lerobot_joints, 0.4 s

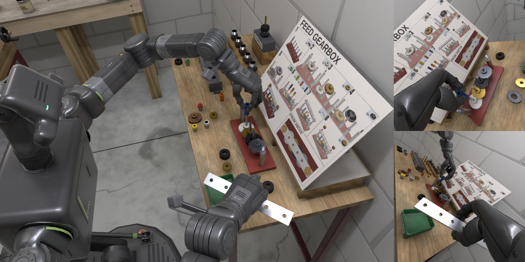R joints 106 59 -82 118 -96 43 -162, 508 -107 138, 25 28 -93, 62 69 37, 26, tips 15 25 124, 24 67 126, 6 67 125, -10 43 56, -22 42 51. L joints 107 49 -78 92 87 -70 15, 592 204 132, 1 -3 -100, -87 49 -3, 6, tips 15 -35 124, 24 -54 126, 6 -57 125, -10 -42 56, -22 -42 51. Torso joints 184. Base. Camera 404 -448 782, 2 67 -74, 98 -14 -10
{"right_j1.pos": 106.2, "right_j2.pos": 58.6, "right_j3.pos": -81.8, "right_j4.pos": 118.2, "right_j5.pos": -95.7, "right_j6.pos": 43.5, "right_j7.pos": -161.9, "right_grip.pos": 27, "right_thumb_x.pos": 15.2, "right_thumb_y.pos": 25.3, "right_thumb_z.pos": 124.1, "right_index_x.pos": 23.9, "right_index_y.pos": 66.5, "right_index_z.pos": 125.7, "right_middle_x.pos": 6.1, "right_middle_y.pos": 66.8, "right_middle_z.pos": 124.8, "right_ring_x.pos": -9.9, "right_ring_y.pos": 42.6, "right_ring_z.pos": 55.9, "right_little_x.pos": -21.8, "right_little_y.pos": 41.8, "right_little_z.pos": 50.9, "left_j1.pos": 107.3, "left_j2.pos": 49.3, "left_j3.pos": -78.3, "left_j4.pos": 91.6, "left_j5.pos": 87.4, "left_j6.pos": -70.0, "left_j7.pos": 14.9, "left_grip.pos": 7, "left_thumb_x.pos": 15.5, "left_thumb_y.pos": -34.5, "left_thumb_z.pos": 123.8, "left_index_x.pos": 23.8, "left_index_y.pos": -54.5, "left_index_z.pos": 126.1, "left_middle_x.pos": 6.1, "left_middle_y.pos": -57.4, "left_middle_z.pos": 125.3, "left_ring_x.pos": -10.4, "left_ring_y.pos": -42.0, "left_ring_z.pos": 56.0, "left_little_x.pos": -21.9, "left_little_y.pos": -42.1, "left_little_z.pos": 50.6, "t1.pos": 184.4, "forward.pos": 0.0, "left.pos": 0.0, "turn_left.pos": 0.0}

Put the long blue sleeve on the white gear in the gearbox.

{"right_j1.pos": 106.2, "right_j2.pos": 58.6, "right_j3.pos": -81.7, "right_j4.pos": 118.2, "right_j5.pos": -95.6, "right_j6.pos": 43.5, "right_j7.pos": -161.9, "right_grip.pos": 12, "right_thumb_x.pos": 17.7, "right_thumb_y.pos": 50.3, "right_thumb_z.pos": 116.0, "right_index_x.pos": 22.3, "right_index_y.pos": 54.3, "right_index_z.pos": 122.3, "right_middle_x.pos": 5.6, "right_middle_y.pos": 56.5, "right_middle_z.pos": 121.4, "right_ring_x.pos": -10.1, "right_ring_y.pos": 42.9, "right_ring_z.pos": 55.8, "right_little_x.pos": -21.5, "right_little_y.pos": 41.7, "right_little_z.pos": 50.9, "left_j1.pos": 106.4, "left_j2.pos": 50.3, "left_j3.pos": -77.6, "left_j4.pos": 92.4, "left_j5.pos": 87.8, "left_j6.pos": -68.5, "left_j7.pos": 15.0, "left_grip.pos": 0, "left_thumb_x.pos": 16.1, "left_thumb_y.pos": -44.9, "left_thumb_z.pos": 120.5, "left_index_x.pos": 22.1, "left_index_y.pos": -47.8, "left_index_z.pos": 123.8, "left_middle_x.pos": 5.9, "left_middle_y.pos": -52.2, "left_middle_z.pos": 123.1, "left_ring_x.pos": -10.2, "left_ring_y.pos": -41.9, "left_ring_z.pos": 56.2, "left_little_x.pos": -21.3, "left_little_y.pos": -41.2, "left_little_z.pos": 51.3, "t1.pos": 184.5, "forward.pos": -0.1, "left.pos": 0.0, "turn_left.pos": 0.0}
